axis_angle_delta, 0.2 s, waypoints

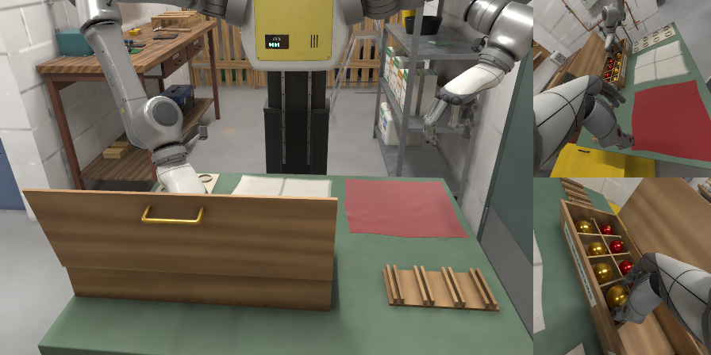R 696 -152 64, -3 -3 -100, 79 61 -4, 29, tips 13 18 134, 16 78 135, 7 49 67, -11 47 60. L 503 347 201, 0 0 -100, -46 89 -1, 68, tips 12 -9 134, 26 -93 136, 7 -93 135, -11 -44 71. Base. Camera 1345 72 539, -88 -12 -47, -11 99 -3

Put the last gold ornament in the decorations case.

right position: 0.0 0.0 -0.8; rotation: -0.05 -0.98 -0.19 0.1; gripper: 1.3; thumb: -0.1 1.2 -0.1; index: 0.1 -1.2 -0.2; middle: 0.0 -0.1 0.1; ring: 0.0 -0.1 0.0
left position: 0.0 0.0 0.0; gripper: 6.8; thumb: 0.0 0.0 0.0; index: 0.0 0.0 0.0; middle: 0.0 0.0 0.0; ring: 0.0 0.0 0.0
base: 0.0 0.0 0.0
